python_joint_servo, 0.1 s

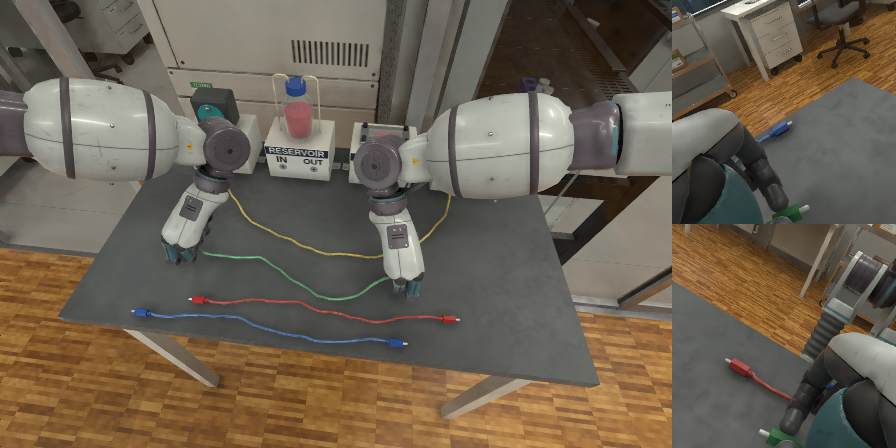R joints 104 28 -113 105 -71 88 68, 489 -91 31, 7 -16 -98, -99 -14 -4, 0, tips 24 42 133, 27 69 136, 9 56 79. L joints 106 53 -117 106 -82 98 45, 505 358 31, 4 20 -98, 98 -20 0, 0, tips 25 -42 133, 27 -69 135, 9 -55 79. Torso joints 516. Base. Head 7 53. Camera 163 9 630, 60 7 -80, 12 -99 0
right.servo_j([1.812, 0.494, -1.976, 1.832, -1.236, 1.531, 1.191])
right.gripper.move(0.000)
right.move_thumb(0.024, 0.042, 0.133)
right.move_index(0.027, 0.069, 0.136)
right.move_middle(0.009, 0.056, 0.079)
left.servo_j([1.848, 0.923, -2.040, 1.855, -1.432, 1.706, 0.787])
left.gripper.move(0.000)
left.move_thumb(0.025, -0.042, 0.133)
left.move_index(0.027, -0.069, 0.135)
left.move_middle(0.009, -0.055, 0.079)
torso.move(0.516)
base.move(0.000, 0.000, 0.000)
head.move(0.122, 0.926)

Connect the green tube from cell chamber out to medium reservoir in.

right.servo_j([1.826, 0.489, -1.974, 1.840, -1.271, 1.546, 1.125])
right.move_thumb(0.025, 0.047, 0.131)
right.move_index(0.028, 0.064, 0.133)
left.servo_j([1.855, 0.892, -2.040, 1.860, -1.459, 1.725, 0.743])
left.move_thumb(0.025, -0.046, 0.132)
left.move_index(0.028, -0.065, 0.133)
